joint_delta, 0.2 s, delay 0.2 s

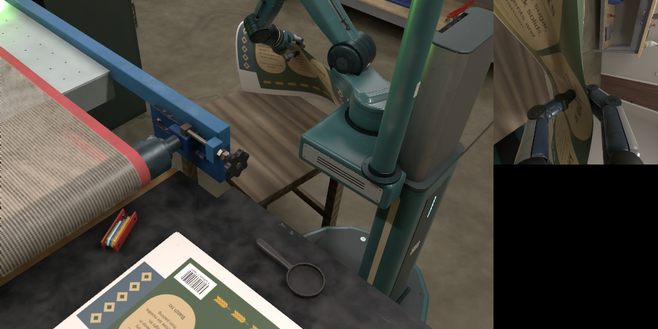R joints 24 -33 36 117 -58 63 151, 462 -189 882, -10 -78 -62, -8 -61 79, 0, tips 0 -7 119, 10 5 121, -10 5 120. Torso joints 621. Camera -382 937 1701, 50 -53 -69, -72 -69 1

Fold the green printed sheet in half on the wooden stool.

R501499502503499498504500t500522486i500482490m500484491
